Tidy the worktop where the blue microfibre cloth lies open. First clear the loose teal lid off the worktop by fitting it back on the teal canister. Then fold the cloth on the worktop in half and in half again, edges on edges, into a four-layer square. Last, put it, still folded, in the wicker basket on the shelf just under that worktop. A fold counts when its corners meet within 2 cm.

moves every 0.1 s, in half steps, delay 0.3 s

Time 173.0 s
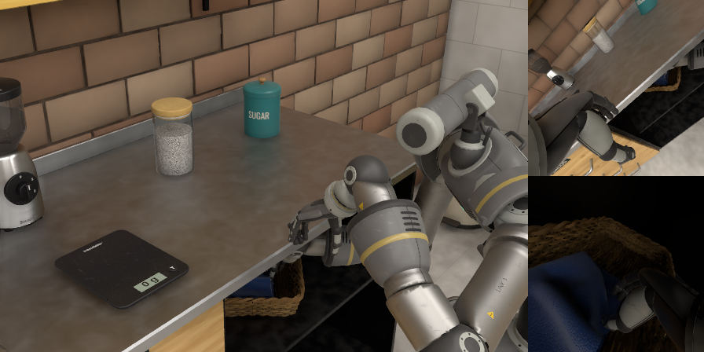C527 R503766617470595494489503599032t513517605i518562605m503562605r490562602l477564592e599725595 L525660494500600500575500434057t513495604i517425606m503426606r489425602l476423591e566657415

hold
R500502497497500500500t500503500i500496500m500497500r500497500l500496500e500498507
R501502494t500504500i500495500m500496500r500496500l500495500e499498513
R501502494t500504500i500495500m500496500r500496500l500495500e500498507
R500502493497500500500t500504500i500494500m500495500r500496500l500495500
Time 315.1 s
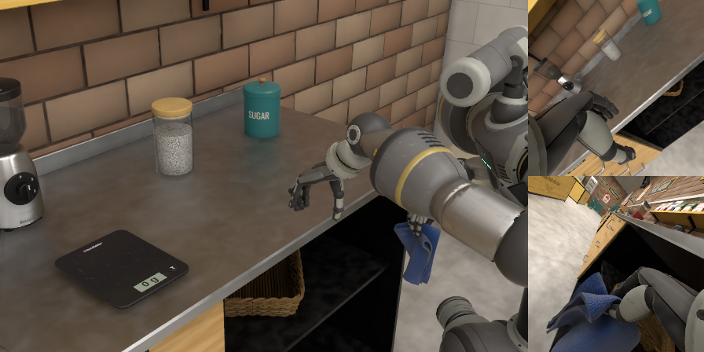C527 R603720601475596485418470451003t518529605i518546607m504542606r489539602l477540592e698656594 L525641494500600500576500435057t513496604i518426605m504426605r490425602l477424591e584610413

hold
hold
hold
hold
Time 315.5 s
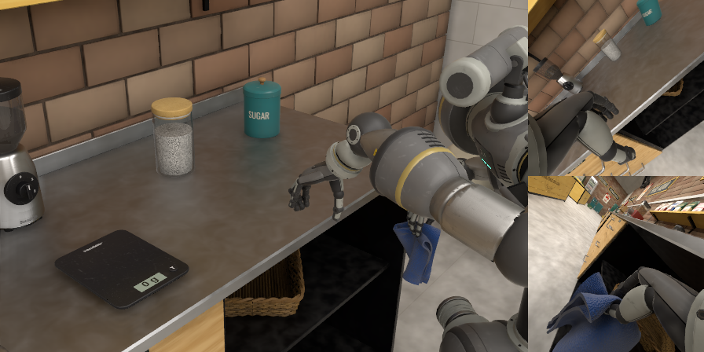C527 R603720601475596485418470451003t518529605i518546607m504542606r489539602l477540592e698656594 L525641494500600500576500435057t513496604i518426605m504426605r490425602l477424591e584610413

hold
hold
hold
hold
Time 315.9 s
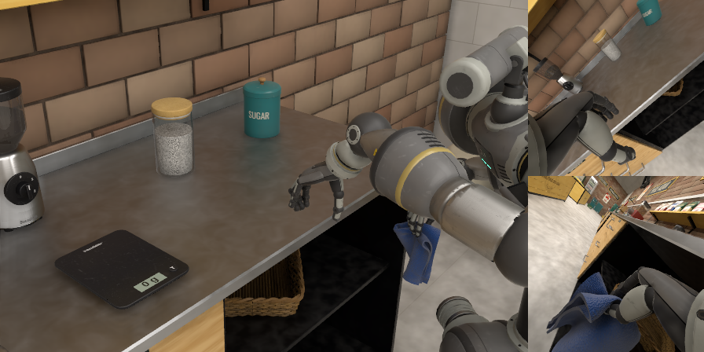C527 R603720601475596485418470451003t518529605i518546607m504542606r489539602l477540592e698656594 L525641494500600500576500435057t513496604i518426605m504426605r490425602l477424591e584610413

hold
R500502500 L500504500e497510500
R502512499500500497500e495496504 L497518500502500499500e483550497
R503530500e490498503 L494540499500500497500e466592497
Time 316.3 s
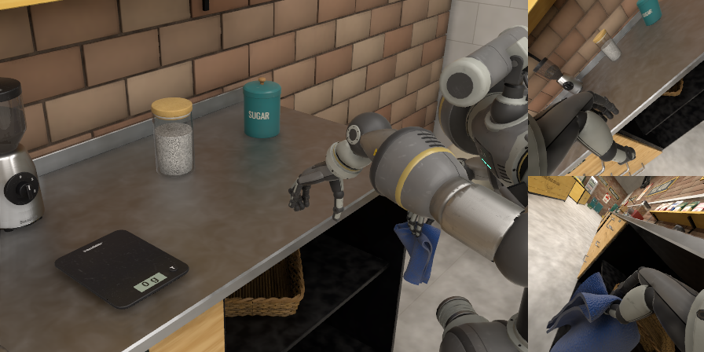C527 R603720601475596485418470451003t518529605i518546607m504542606r489539602l477540592e698656594 L525641494500600500576500435057t513496604i518426605m504426605r490425602l477424591e584610413

R503544500502500496500e482508496 L492558499499500496500e457618499
R500552500500502497500e479520485 L496558501500500497500e461616501
R502550499e479526481 L503548500e467602502
R500542500e479526481 L503540500e470588502
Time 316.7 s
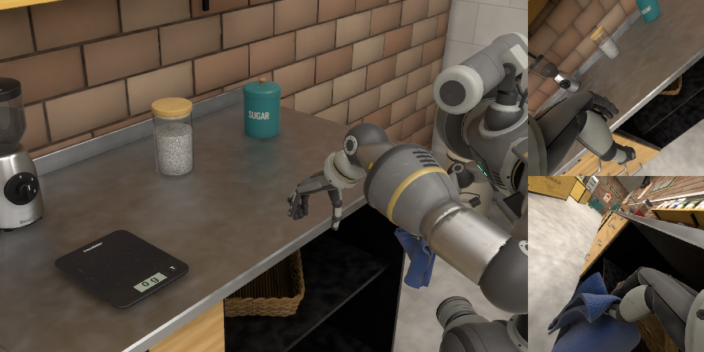C527 R604724601477596485418472450003t518529605i518546607m504542606r489539602l477540592e697656594 L524648494502600500576499434057t513496604i518426605m504426605r490425602l477424591e580620413

R498536501e480526480 L503532500e469578505
R498534501500500503500e481528477 L503526500500500503500e467576506
R494524499e482528476 L506514501e464570511
R494510499500500503500e490518480 L503500500500500503500e474546512
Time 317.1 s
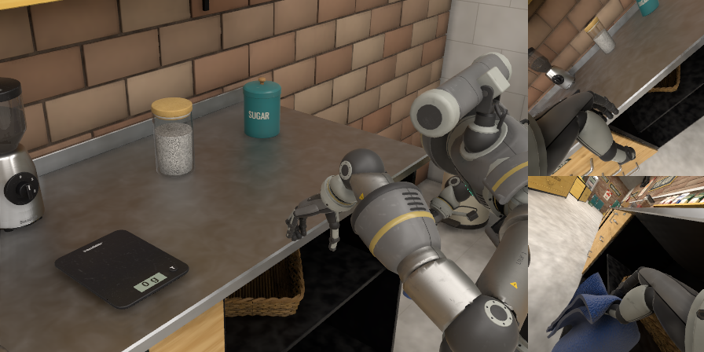C527 R604734601477596485417473451003t517529605i518546607m504542606r489539602l477540592e692661591 L524658494503600500576498435057t513496604i518426605m504426605r490425602l477424591e573643413

L503494500e490516507
hold
hold
hold
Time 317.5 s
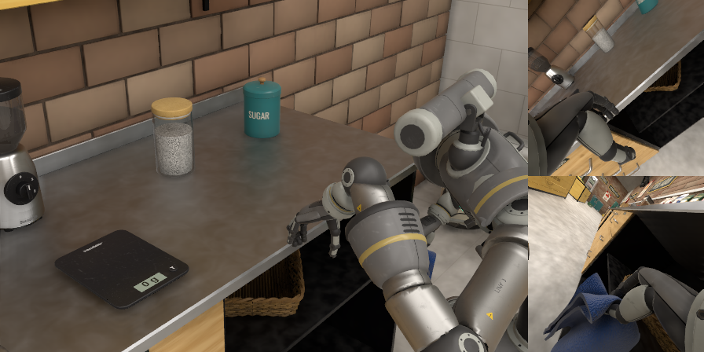C527 R603738601475596485418471451003t518529605i518546607m504542606r489539602l477540592e689666586 L524660494500600500576500435057t513496604i518426605m504426605r490425602l477424591e566657415

hold
hold
hold
hold
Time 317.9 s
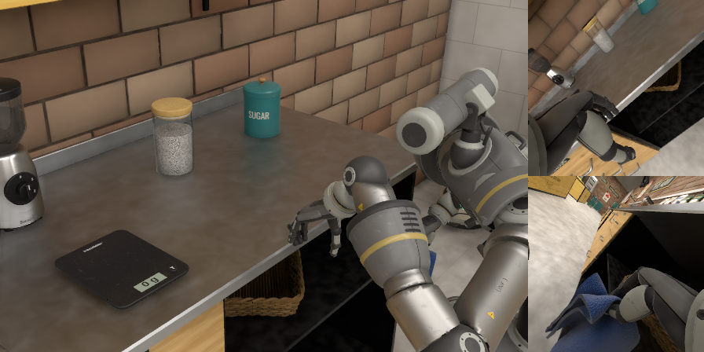C527 R603738601475596485418471451003t518529605i518546607m504542606r489539602l477540592e689666586 L525660494500600500576500435057t513496604i518426605m504426605r490425602l477424591e566657415

hold
hold
hold
hold
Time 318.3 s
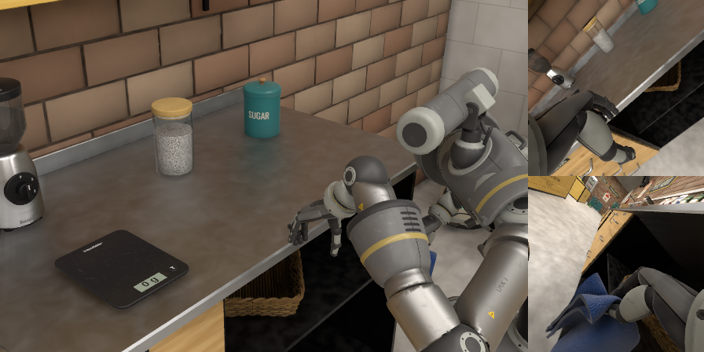C527 R603738601475596485418471451003t518529605i518546607m504542606r489539602l477540592e689666586 L525660494500600500576500435057t513496604i518426605m504426605r490425602l477424591e566657415

hold
hold
hold
R465496503501510502500e497498530
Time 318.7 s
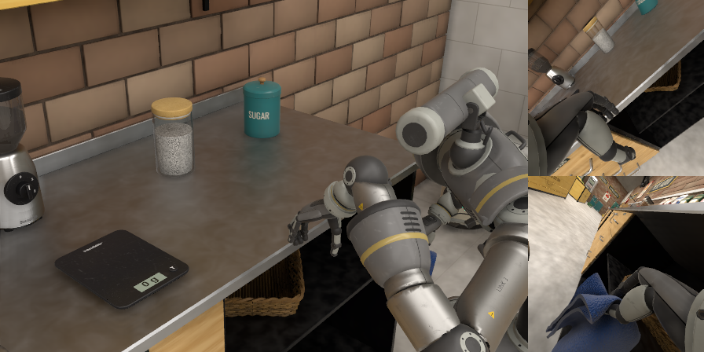C527 R603738601475596485418471451003t518529605i518546607m504542606r489539602l477540592e689666586 L525660494500600500576500435057t513496604i518426605m504426605r490425602l477424591e566657415

R430494509500520503500e489500567
R414492510500526503500e481498593
R414492510500526503500e473496603
R415492509500526503500e464512593
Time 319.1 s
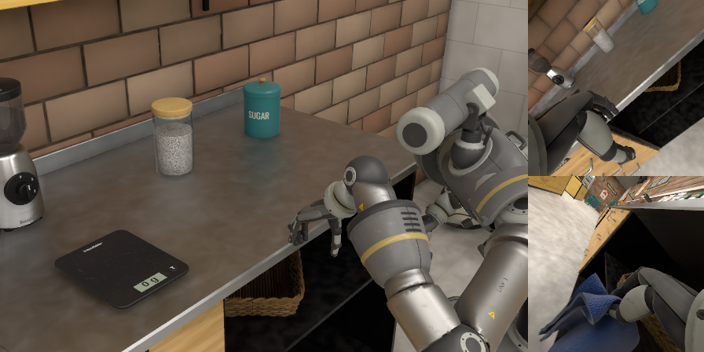C527 R598738602474596486416470455003t517529605i518546607m504542606r489539602l477540592e689666588 L525660494500600500576500435057t513496604i518426605m504426605r490425602l477424591e566657415

R414494508498526504500e467548543
R413494506499526506500e472594478
R414496508500524503500e465616451
R414500510500524500500e452614458
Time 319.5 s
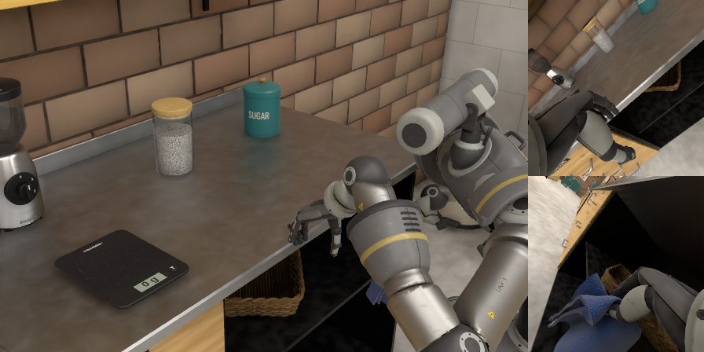C527 R580737604470595491409469471003t516529605i519546607m503543607r489539602l477540592e683666609 L525660494500600500576500435057t513496604i518426605m504426605r490425602l477424591e566657415

R421502510500522500500e444600467
R449502505500516500500e463560480
Re487520492
R500498500
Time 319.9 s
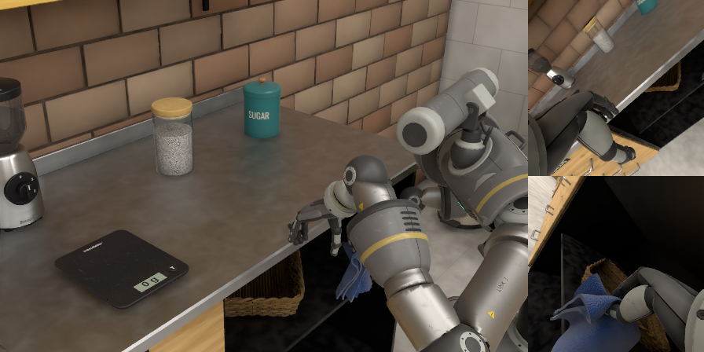C527 R561736606467594495407467488003t516529605i519546607m503543607r489539602l477540592e675688603 L525660494500600500576500435057t513496604i518426605m504426605r490425602l477424591e566657415

hold
R500500500
hold
hold
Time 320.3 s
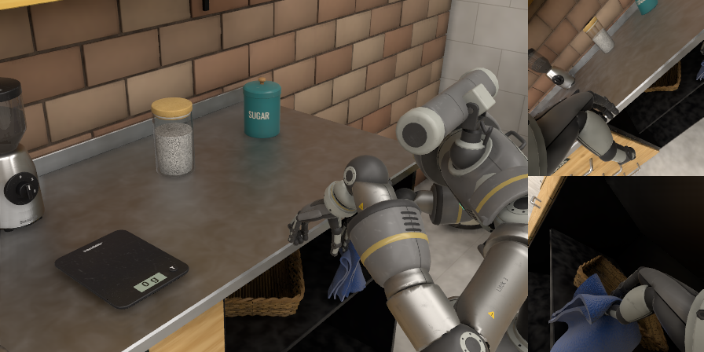C527 R557736606467594497406467492003t516529605i519546607m503543607r489539602l477540592e670696601 L525660494500600500576500435057t513496604i518426605m504426605r490425602l477424591e566657415

hold
hold
hold
hold
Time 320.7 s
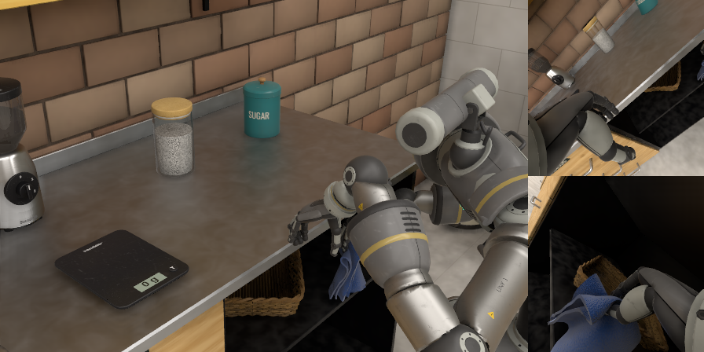C527 R557736606467594497406467492003t516529605i519546607m503543607r489539602l477540592e670696601 L525660494500600500576500435057t513496604i518426605m504426605r490425602l477424591e566657415

hold
hold
hold
hold
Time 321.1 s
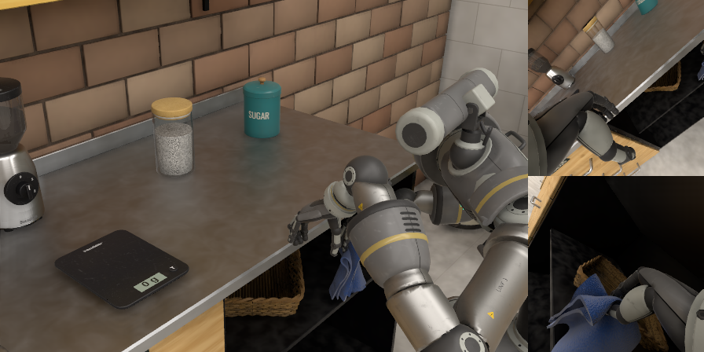C527 R557736606467594497406467492003t516529605i519546607m503543607r489539602l477540592e670696601 L525660494500600500576500435057t513496604i518426605m504426605r490425602l477424591e566657415

hold
hold
hold
hold
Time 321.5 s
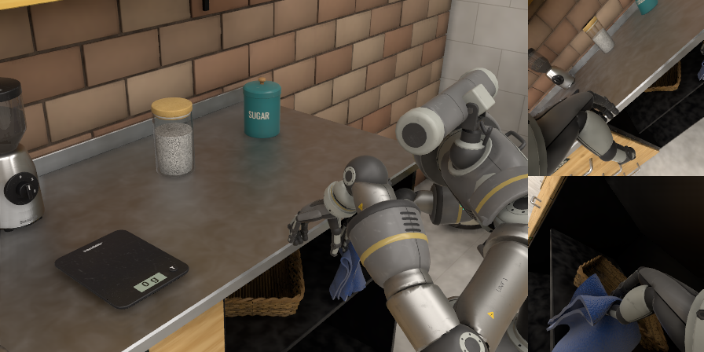C527 R557736606467594497406467492003t516529605i519546607m503543607r489539602l477540592e670696601 L525660494500600500576500435057t513496604i518426605m504426605r490425602l477424591e566657415

R463502500501504502500e469532505
R424506501501510502500e435560515
R408508502500512500500e414574508
R415508502500512500500e415566502
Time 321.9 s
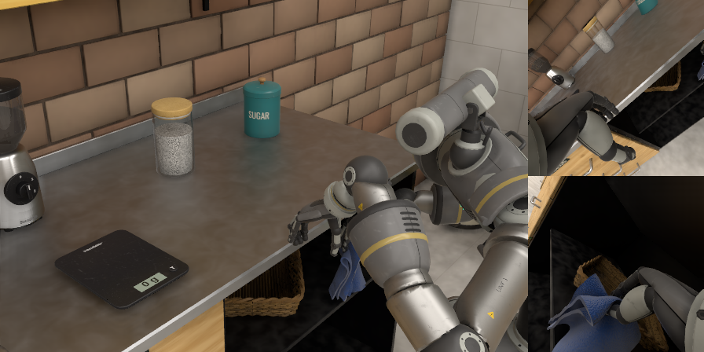C527 R556736606467594497406467492003t516529605i519546607m503543607r489539602l477540592e670696601 L525660494500600500576500435057t513496604i518426605m504426605r490425602l477424591e566657415

R424510501500508500500e425550509
R432512502500504500500e433538509
R437516501500502500500e437532501
R440518499500502500500e439530495
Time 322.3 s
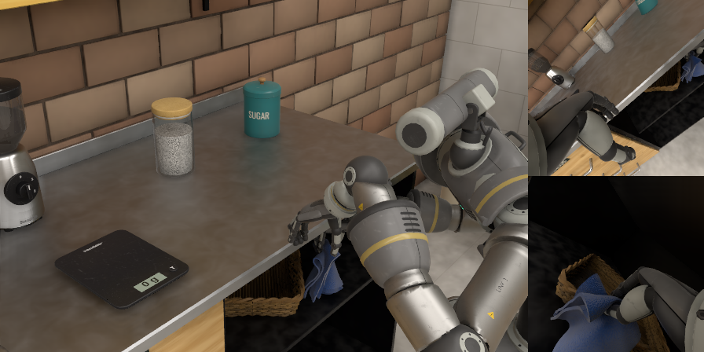C527 R538738607466594500406466500003t515529605i519546607m503543607r489539602l477540592e654709603 L525660494500600500576500435057t513496604i518426605m504426605r490425602l477424591e566657415

R444520501500502500500e443526497
R448524500
R451524501
R451526501
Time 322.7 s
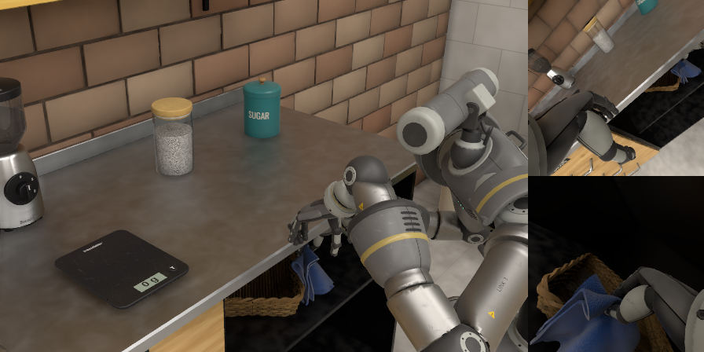C527 R524742607466594501406466501003t515529605i519546607m503543607r489539602l477540592e640716604 L525660494500600500576500435057t513496604i518426605m504426605r490425602l477424591e566657415

R452528502
R452528502
R454528501499500498500
R454530501499500496500
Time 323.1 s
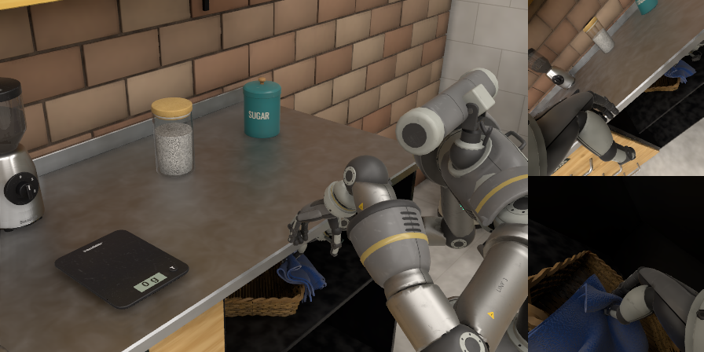C527 R514747607466594501406466502003t515529605i519546607m503543607r489539603l477540592e629720604 L525660494500600500576500435057t513496604i518426605m504426605r490425602l477424591e566657415

R454532501
R455530503500502497500
R455526503500502497500
R454524501500500497500
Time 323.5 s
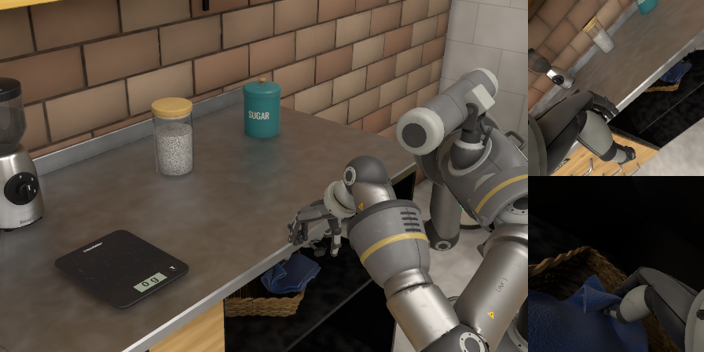C527 R504754608468595500405468501003t515529605i519546607m503543607r489539603l477540592e619722604 L525660494500600500576500435057t513496604i518426605m504426605r490425602l477424591e566657415

R454522504500500497500
R454522504499500496500
R452520502499500496500
R457518502500500497500
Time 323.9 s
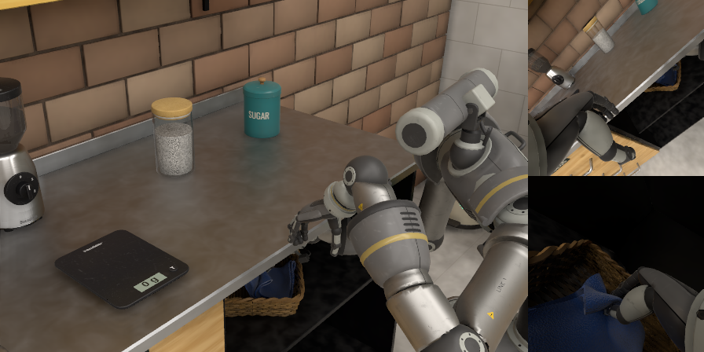C527 R494760608470595501405470502003t515529605i519546607m503543607r489539603l477540592e609723603 L525660494500600500576500435057t513496604i518426605m504426605r490425602l477424591e566657415

R474510502
R491504501
hold
hold
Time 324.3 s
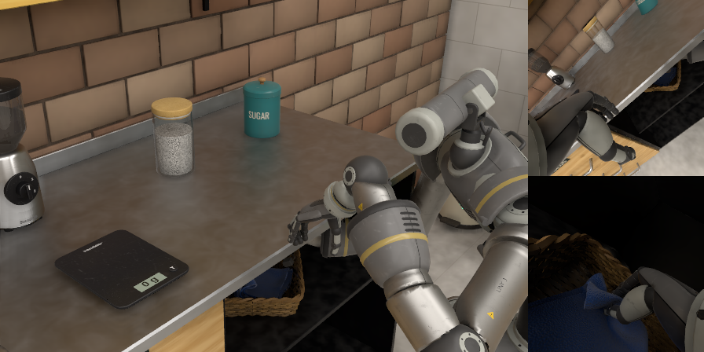C527 R485764609472596500404472502003t515529605i519546607m503543607r489539603l477540592e598722604 L525660494500600500576500435057t513496604i518426605m504426605r490425602l477424591e566657415

R497500500t502536481i496476488
R496500501500502503500t501525489i498486494m500496496r499507501l498506501
R494500502499502506500t498502498i499505499m500512499r499517502l498519502
R497500502501502504500t497484500i499518499m500520499r500524500l500525500
R494498502502502506500t497480500i499518499r501521499
R494498502500504507500t498481499i499517498m500514499r501512498l501508499
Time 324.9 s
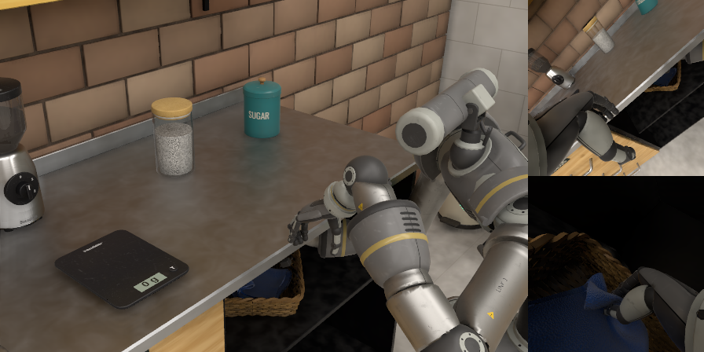C527 R484764609471596500404471502004t515529605i519546607m503544607r489540603l476541592e596722603 L525660494500600500576500435057t513496604i518426605m504426605r490425602l477424591e566657415

R494500502t500493499i499507499m500507499r501506499l501506499
R496500501501502504500i500502500m500503500
R494500499500502507500r500501500
R494500502t500501500
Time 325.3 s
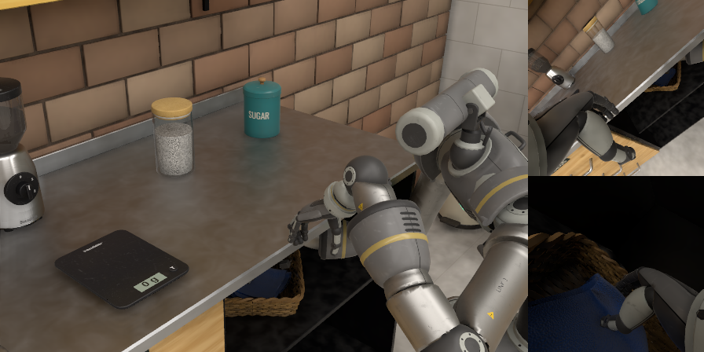C527 R483763609467594501406467504040t512512605i518566606m503564606r489565603l476565592e596723602 L525660494500600500576500435057t513496604i518426605m504426605r490425602l477424591e566657415

R494500502501502504500t500501501i500499500
R494498502502502506500t500502501
R493500500499502506500
R494500502499502506500
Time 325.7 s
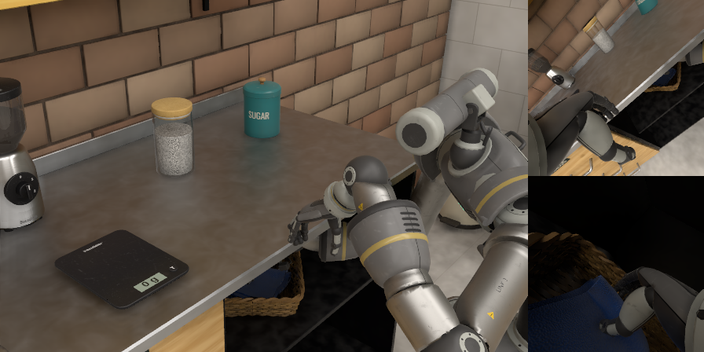C527 R481763609464593502407464505045t513510604i518568605m503568606r490568602l477569592e596723601 L525660494500600500576500435057t513496604i518426605m504426605r490425602l477424591e566657415

hold
hold
hold
R504476499500500507500
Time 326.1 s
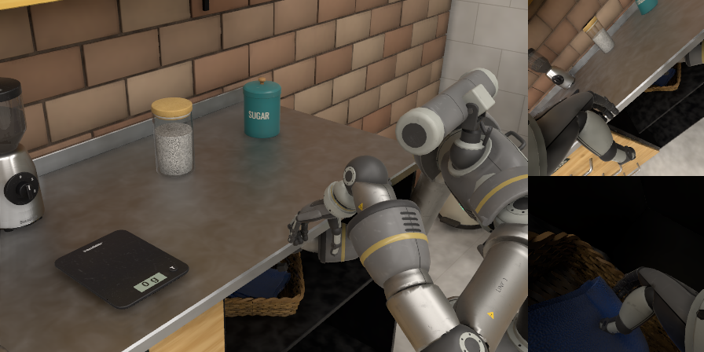C527 R480763610460592502409460507043t513511605i518567605m503567606r489568602l477569592e596723600 L525660494500600500576500435057t513496604i518426605m504426605r490425602l477424591e566657415

R510454500502500513500
R524448500502500513500
R538450497501498509500
R554456496498496501500
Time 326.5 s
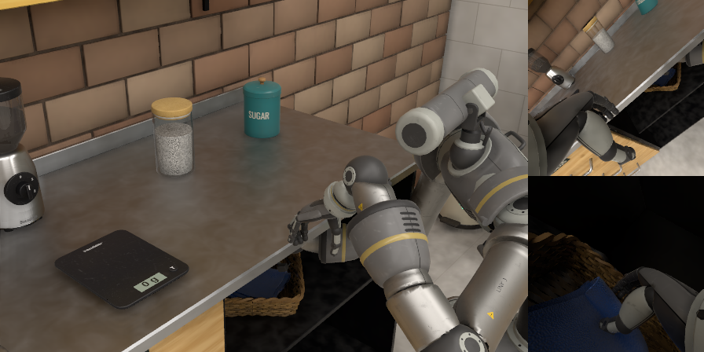C527 R480761610458591503410458507043t513512605i518567605m503567606r489568602l477569592e597723600 L525660494500600500576500435057t513496604i518426605m504426605r490425602l477424591e566657415

R565460495499496496500e561498505
R571462496500496493500
R565466495500496493500
R540480498
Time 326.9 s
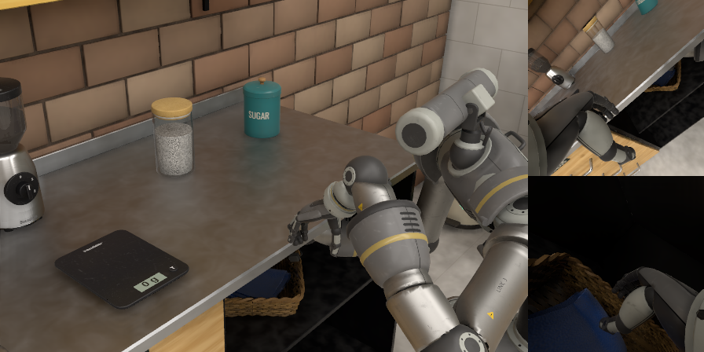C527 R488751609452588503412452505043t513512605i518567605m503567606r489568602l477569592e607724601 L525660494500600500576500435057t513496604i518426605m504426605r490425602l477424591e566657415

hold
hold
hold
R500498500
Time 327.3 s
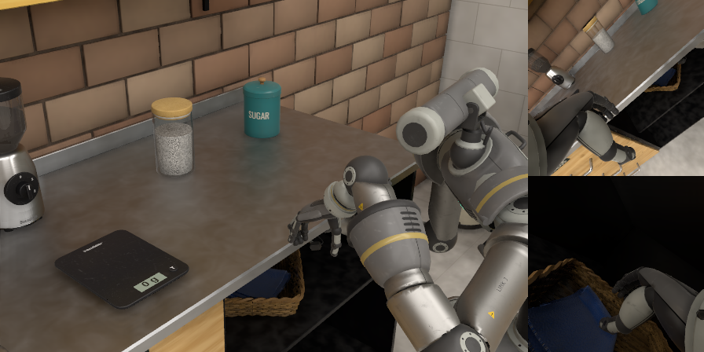C527 R500744608456590502410456503043t513512605i518567605m503567606r489568602l477569592e618723602 L525660494500600500576500435057t513496604i518426605m504426605r490425602l477424591e566657415

hold
R493506497499504496500t500503500i500496500m500496500r500496500l500497500
R482518488497510490500t500507500i500493500m500492500r500493500l500493500
R473526480497514485500t500510500i500490500m500490500r500490500l500490500e458512469
R469528478497514482500t500511500i500490500m500489500r500490500l500490500e454508481
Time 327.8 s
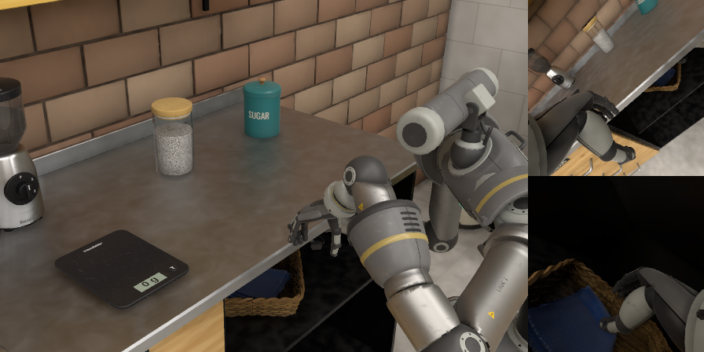C527 R501744608456590502410456503043t513512605i518567605m503567606r489568602l477569592e618723602 L525660494500600500576500435057t513496604i518426605m504426605r490425602l477424591e566657415

R469528481499514481500t500505500i500494500m500494500r500495500l500495500e452504485
R470528479497514482500t500505500i500494500m500494500r500495500l500495500e451502486
R472528481497516482500t500504499i500498499m500498499r500496500l500496500e453500490
R473532483497516482500t501514496i500493498m500495498e452498495
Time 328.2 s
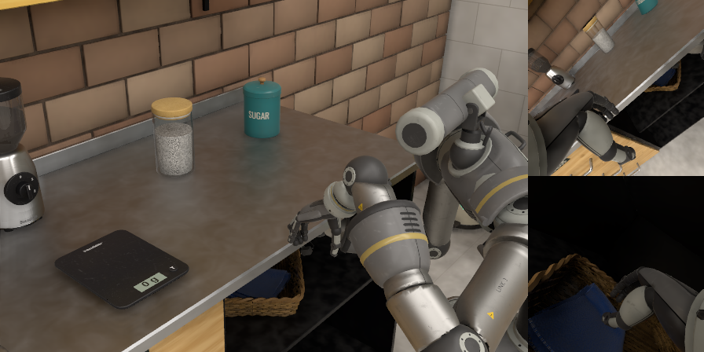C527 R496749605465594503407465512023t513521605i518557606m503557606r489557602l477559592e610725597 L525660494500600500576500435057t513496604i518426605m504426605r490425602l477424591e566657415

R477530485499512486500t500502499i500499499m500499499e461494504
R484530492500506493500t501507497i500496499m500497499e476496508
R490528497t501511496i500494498m500497499e490498503
R494530499t501514495i499493498m500496499e496500498
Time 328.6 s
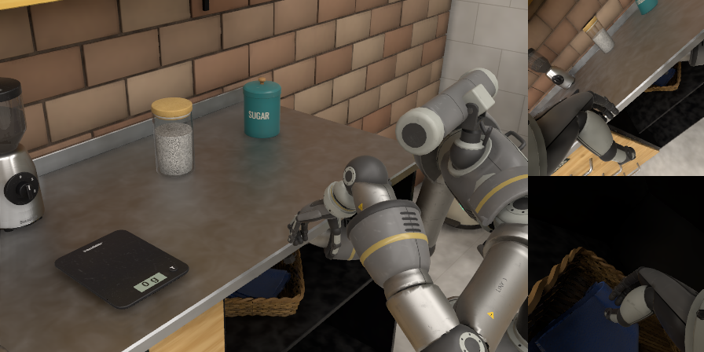C527 R490755601478598504405478523009t513529604i518551605m503551605r489552602l476554592e600725595 L525660494500600500576500435057t513496604i518426605m504426605r490425602l477424591e566657415

R496530498t501508497
R497532500t499489504i500504502m500504502e497500502
R497524500e496498508
Re497498507
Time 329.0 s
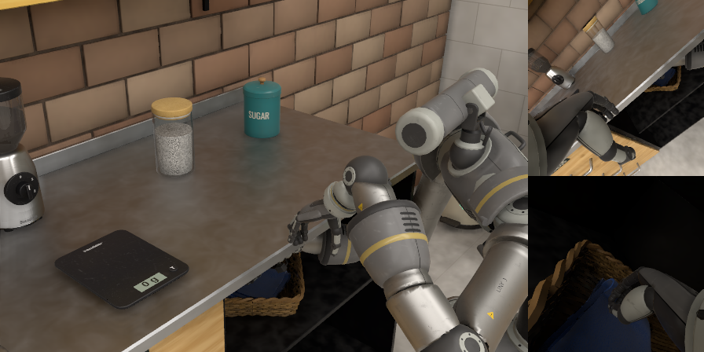C527 R488761600482598505405481526000t513539601i518547603m503547604r489551602l476553592e597724595 L525660494500600500576500435057t513496604i518426605m504426605r490425602l477424591e566657415

R500502500t500495501
Rt500496501
R500502500t500496501
hold
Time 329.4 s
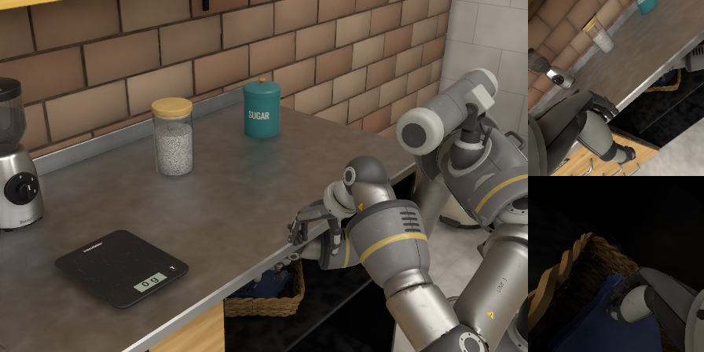C527 R487766600482598505405481526007t513531604i517550605m503550605r489551602l476553592e596724596 L525660494500600500576500435057t513496604i518426605m504426605r490425602l477424591e566657415

Ri500501500
Rt500496500i500507500m500507500r500508500l500508500
Rm500508500r501510500l501512500
Rt500496500i500515502m500512502r501515502l501513500
Ri500515501m500515503r500515502l502512499
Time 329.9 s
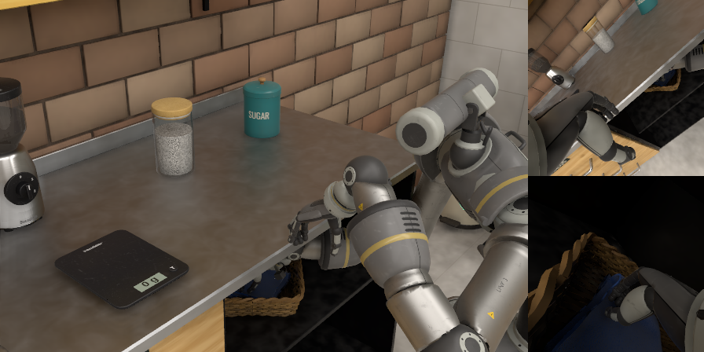C527 R487766600482598505405481525009t512529604i517550605m503551605r489551602l476553592e596724596 L525660494500600500576500435057t513496604i518426605m504426605r490425602l477424591e566657415

Ri500515501m500515503r500515501l502510498
Ri500515499m500515501r500515499l501508498
Ri500515498m500515500r499515498l500506499
Ri501515497m500515499r499515497
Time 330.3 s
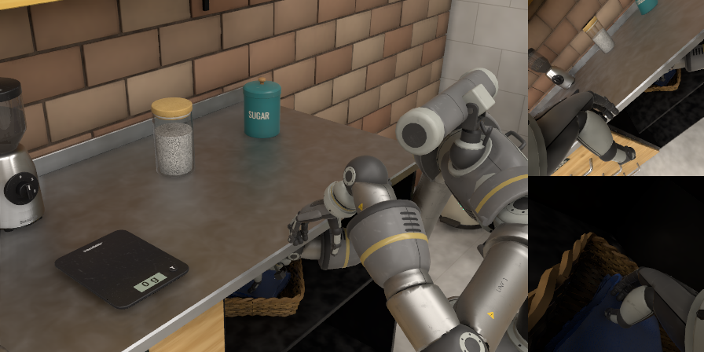C527 R487766600482598505405481525025t512527604i518565607m503564607r490568604l478568592e596724596 L525660494500600500576500435057t513496604i518426605m504426605r490425602l477424591e566657415

Ri501512497m500514498r499512497l499503500
Ri500508498m500512497l499504499
Ri500506498m500510496l499506498
Ri500505498l499505498
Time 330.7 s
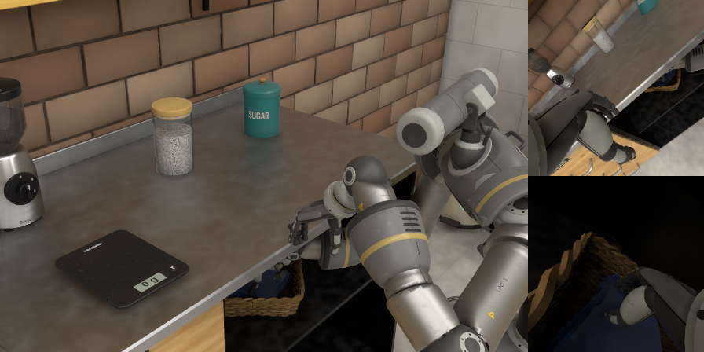C527 R487766600482598505405481525045t512526604i518584605m503584608r489587603l478578590e596724596 L525660494500600500576500435057t513496604i518426605m504426605r490425602l477424591e566657415

Rr500501500
hold
R500498500
R503480500501500504500
